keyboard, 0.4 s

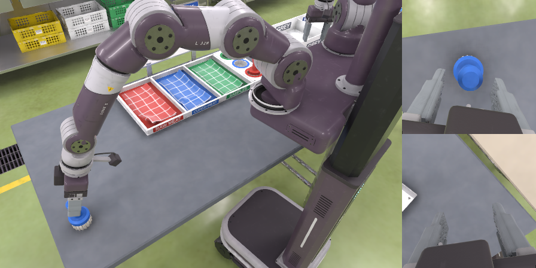R 464 564 1143, 0 100 0, 100 0 3, 62. L -318 651 424, -29 95 -9, -29 0 96, 62. Base. Camera 758, 0 70 72, 100 -1 0

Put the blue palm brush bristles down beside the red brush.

L> a9 f28 s3
